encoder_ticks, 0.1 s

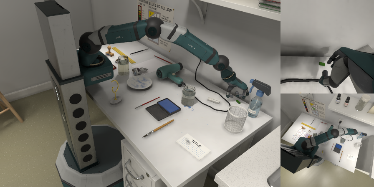R joints 44 66 54 22 -2, 621 -529 27, 1 -3 -100, 73 -68 3, 15, tips 17 26 107, 17 68 108, 7 43 74. Torso joints 528. Base. Camera -299 -1043 717, 44 69 -58, 85 -53 1
2552,2799,2658,2296,2026,15,17,26,107,17,68,108,7,43,74,528,0,0,2048

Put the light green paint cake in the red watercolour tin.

2554,2809,2642,2301,2018,15,17,25,107,17,68,108,7,43,74,528,0,0,2048
